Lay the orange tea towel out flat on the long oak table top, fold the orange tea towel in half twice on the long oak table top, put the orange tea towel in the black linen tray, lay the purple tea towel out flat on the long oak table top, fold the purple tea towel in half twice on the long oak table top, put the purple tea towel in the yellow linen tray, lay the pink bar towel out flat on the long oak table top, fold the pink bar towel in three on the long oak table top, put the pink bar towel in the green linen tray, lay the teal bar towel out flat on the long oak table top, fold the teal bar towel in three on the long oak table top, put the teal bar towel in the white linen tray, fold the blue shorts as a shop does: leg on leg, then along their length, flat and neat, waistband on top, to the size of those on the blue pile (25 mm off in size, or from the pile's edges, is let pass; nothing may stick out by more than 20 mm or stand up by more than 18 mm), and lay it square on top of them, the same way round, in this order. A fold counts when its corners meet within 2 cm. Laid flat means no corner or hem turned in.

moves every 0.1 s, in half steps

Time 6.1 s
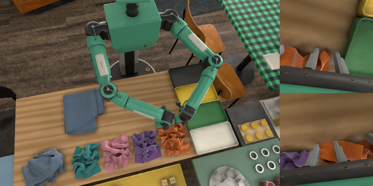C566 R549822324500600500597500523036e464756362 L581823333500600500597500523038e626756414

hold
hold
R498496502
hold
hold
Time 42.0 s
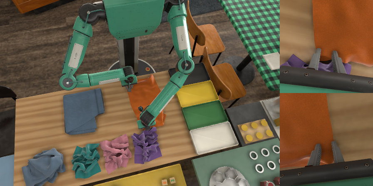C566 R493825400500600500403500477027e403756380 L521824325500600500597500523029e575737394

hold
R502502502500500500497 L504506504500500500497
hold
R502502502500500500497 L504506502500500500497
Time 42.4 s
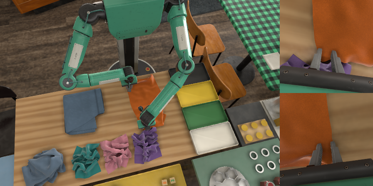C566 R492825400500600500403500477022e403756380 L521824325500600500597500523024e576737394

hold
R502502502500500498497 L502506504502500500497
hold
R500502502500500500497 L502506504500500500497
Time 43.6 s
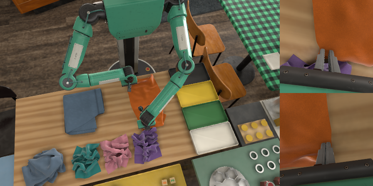C566 R493825401500600500403500477000e403756380 L521824325500600499597500523010e576737394

hold
L504506502500500500497
hold
L504506504
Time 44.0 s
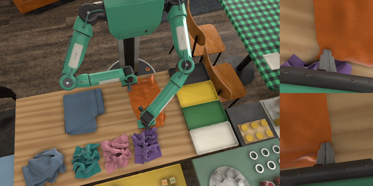C566 R493825401500600500403500477000e403756380 L521824325500600500597500523000e576737394

hold
hold
R500502502
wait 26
R502488504 L503492506
R501474508 L505478509
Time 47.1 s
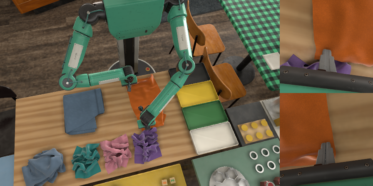C566 R493823401501600500403501477000e403756380 L521824326500600500597500523000e576737394

R503464510 L505468509
R505464511 L503464510
R505466511e507486487 L503466510
R505464509 L507464511
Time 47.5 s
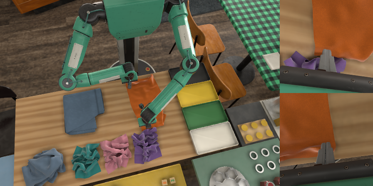C566 R493816403501600500403501477000e404754378 L522817327500600500597500523000e581733393

R509454511500498500500 L513454513500498500500
R513444511500496500500 L523442514500496500500
R515440510500496500500 L528436517500496500500
R515440510500496502500 L528438517502496500500
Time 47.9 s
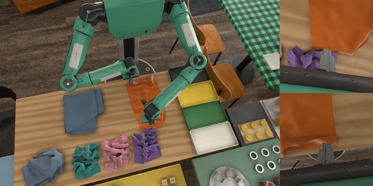C566 R496804404501600500403501475000e407751375 L526805330500600500597500526000e589726394

R515440510500494502500 L528438517502494500500
R515442510500494500500 L526438517
R515440510500496500500e528472479 L526436517500496500500
R515438510500496500500 L526438517500494500500
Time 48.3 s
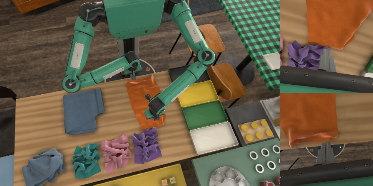C566 R499791406500600500404500471000e414747370 L532791333500600500596500529000e598719395

R517438508500496500500 L529438515
R517442510500494500500 L526440517500496500500
R505444509500490500500e520454476 L528442519500490500500
R493446507500486500500e507434473 L528444523502484500500
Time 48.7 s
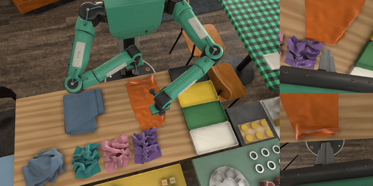C566 R501779407501600500406501466000e420739366 L538779336500600500594500535000e606712398

R487446505500482500500e498438480 L526446527502482500500
R487446505500482500500 L525444529500482500500
R487448505500482502500 L527446527500482500500
R489448505500482502500e497446488 L527446527500484500500
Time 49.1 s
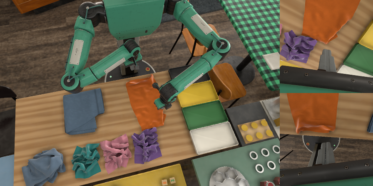C566 R498767408500600500412500453000e420728362 L544767342500600500588500547000e614706402

R493448505500482500500e495428485 L527448527500484500500
R491450505502482500500e493440491 L525450531502482498500
R484468502504478500500 L522468540504476498500
R474486495504472500500 L519488552504472500500
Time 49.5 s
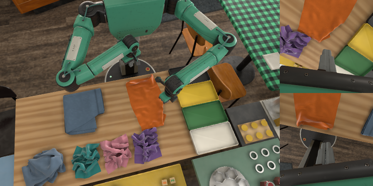C566 R496759408500600502420501440000e418717360 L549759349500600501580499561000e620701407

R471496493504470498500 L520498558506468501500
R471498493506468499500 L518498558506468499500
R469498493506468501500 L518498560506468499500
R469496493506468501500 L518498560506468501500
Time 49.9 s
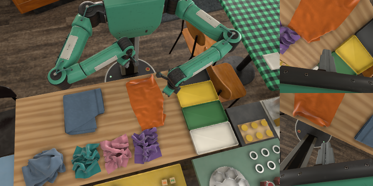C566 R489759406500600506437504423000e408717363 L553759361500600505563496578000e628701413

R471496493506470501500 L518498558506470501500
R471498491504470500500 L518496558508470499500
R471498491504468500500 L516496560508468499500
R471498493506468499500 L514496562506468499500
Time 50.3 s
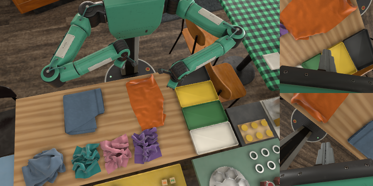C566 R483758404498600509457508410000e399717366 L557759374498600509543492590000e634701420

R478498494506470499500 L506496563506470499500
R486498495506472499500 L498496564508472499500
R491498493506474497500 L496498566508474497500
R493500493508474497500 L497498568508474497500e514492519
